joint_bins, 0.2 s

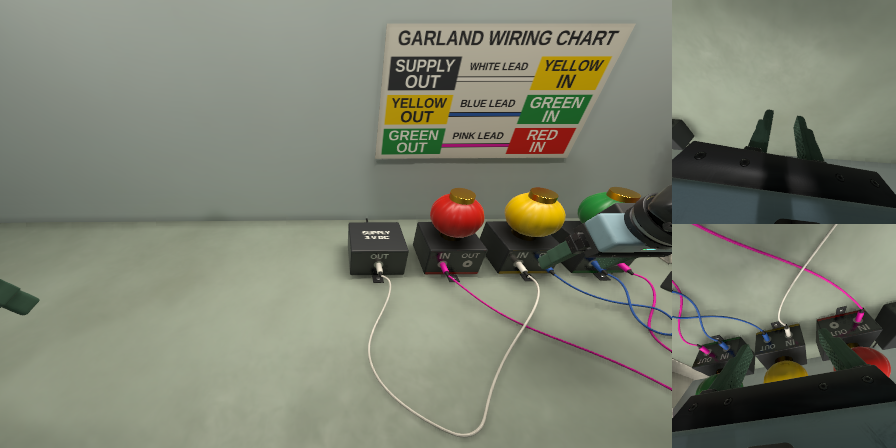R joints 150 71 -115 107 -95 68 -144, 558 -409 957, 44 1 -90, -1 100 0, 93. L joints 149 81 -94 124 -81 95 -146, 423 379 1022, 26 -4 -96, 17 99 0, 30. Torso joints 355. Base. Camera 220 0 1273, 82 0 -58, 0 -100 0

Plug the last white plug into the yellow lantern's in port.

130 140 146 141 135 155 128 254 128 128 128 128 128 128 128 69 128 128 128 128
